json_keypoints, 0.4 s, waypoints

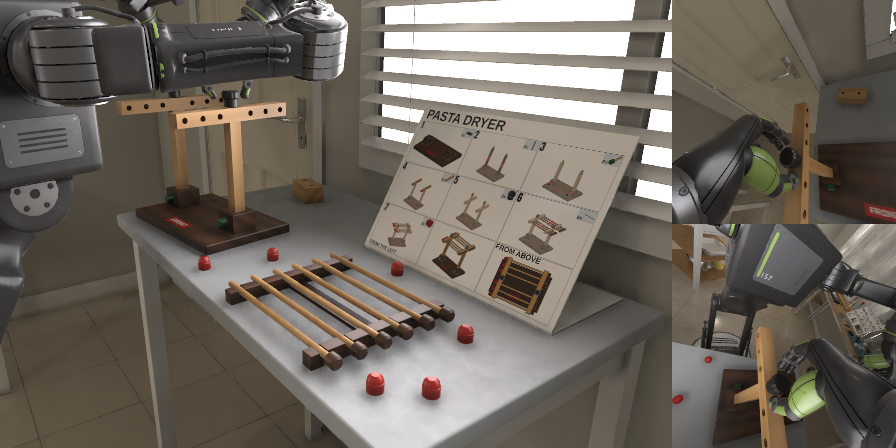R 392 -77 295, 0 0 -100, -80 60 1, 42, tips 15 18 125, 24 76 125, 6 75 125, -10 40 66, -22 39 59. L 422 150 298, 0 0 -100, -93 -38 0, 42, tips 15 -18 124, 23 -76 126, 6 -75 125, -9 -40 66, -21 -39 59. Base. Camera -296 -926 401, 72 61 -33, 65 -76 0
{"right": {"points": [392.7, -77.1, 415.1, 416.9, -95.3, 294.9, 367.4, -57.8, 295.3], "thumb": [14.8, 18.3, 124.6], "index": [24.1, 75.5, 125.0], "middle": [5.8, 75.5, 125.2], "ring": [-9.9, 40.5, 66.0], "little": [-21.6, 38.8, 59.4]}, "left": {"points": [422.3, 150.8, 417.6, 393.0, 138.7, 297.8, 450.7, 162.1, 297.5], "thumb": [14.8, -18.3, 124.1], "index": [23.3, -75.9, 125.5], "middle": [6.5, -75.2, 125.0], "ring": [-9.5, -40.2, 66.4], "little": [-20.9, -38.7, 59.5]}, "base": [0.0, 0.0, 0.000]}

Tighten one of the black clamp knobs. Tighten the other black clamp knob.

{"right": {"points": [393.8, -77.4, 414.0, 406.1, -87.3, 293.9, 380.1, -66.5, 294.1], "thumb": [15.2, 28.8, 123.8], "index": [23.7, 66.6, 125.7], "middle": [5.8, 66.2, 124.9], "little": [-21.1, 39.3, 59.1]}, "left": {"points": [423.4, 150.5, 415.4, 399.9, 141.5, 295.6, 445.5, 158.7, 295.3], "thumb": [15.3, -28.0, 123.2], "index": [23.3, -67.6, 125.6], "middle": [6.5, -69.0, 124.7], "ring": [-9.5, -40.3, 65.4], "little": [-21.2, -39.1, 59.2]}, "base": [0.1, 0.1, 0.000]}
